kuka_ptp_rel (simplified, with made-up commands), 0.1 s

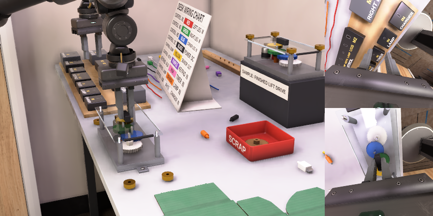R joints 112 33 -115 124 -69 8 -94, 446 -229 895, 0 0 -100, -100 -3 0, 13. L joints 119 29 -111 125 -70 17 -66, 434 192 953, 0 0 -100, -94 -33 0, 35. Torso joints 659. Base. Camera 251 -1207 1272, 27 90 -35, 95 -30 -3

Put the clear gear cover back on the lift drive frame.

R: PTP_REL {A1 -0.30, A2 -0.04, A3 -0.08, A4 -0.07, A5 0.09, A6 -0.31, A7 -0.03}
R: GRIP(7.5)
